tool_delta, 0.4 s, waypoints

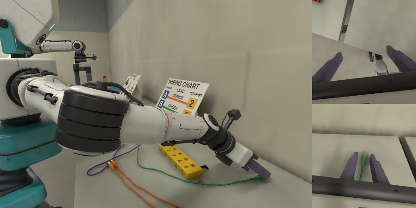R 315 329 470, 75 63 19, 24 0 -97, 34. L -451 146 1056, 0 100 0, 77 0 -63, 128. Base. Camera 363, -1 23 97, 100 2 0

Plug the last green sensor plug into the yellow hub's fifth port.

R493501517499500500500 B500500500
